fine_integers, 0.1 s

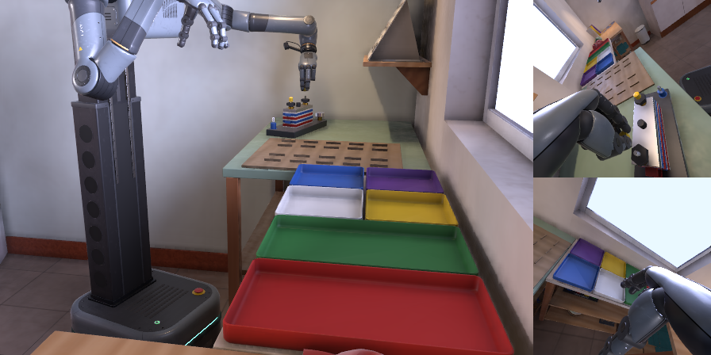R 453 -247 1161, 0 0 -100, 100 0 0, 96, tips 17 -13 122, 29 106 123, 6 107 125, -18 107 121. L 342 595 970, 0 -1 -100, -46 89 -1, 5, tips 16 -35 123, 24 -55 125, 6 -58 125, -14 -43 56. Base. Camera 1195 -1297 1198, -46 85 -28, 88 47 0
45343,-24653,116124,22214,22214,1,9600,1684,-1263,12196,2906,10596,12349,560,10688,12459,-1797,10679,12108,34150,59489,97025,-7473,30503,-199,487,1611,-3510,12347,2420,-5509,12497,560,-5785,12454,-1355,-4269,5622,0,0,0

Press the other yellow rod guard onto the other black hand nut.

45342,-24704,116108,22218,22210,-4,9600,1683,-1259,12197,2905,10594,12350,560,10686,12460,-1797,10676,12109,33713,61303,96306,-7487,30529,-11,0,2059,-6053,11345,2325,-4063,11901,560,-4660,11932,-1339,-4234,5688,-2,2,-3
